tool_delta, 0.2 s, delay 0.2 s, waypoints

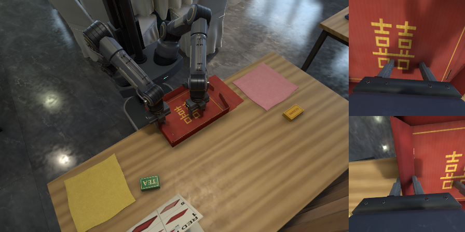R -141 889 543, -1 100 -1, 84 1 54, 29. L 45 912 617, 0 100 -1, 84 0 55, 70. Base. Camera 1706, -7 83 55, 100 8 0

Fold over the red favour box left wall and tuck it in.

R501500506499501499492 L500500512500500502501 B500500500
